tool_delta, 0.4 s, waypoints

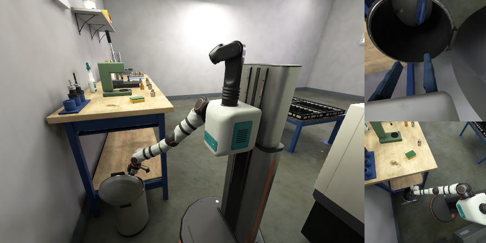R -352 767 788, -37 92 -15, 36 -1 -93, 60. Camera 1202, 0 39 92, 100 0 0

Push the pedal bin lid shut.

R490503490499500500460
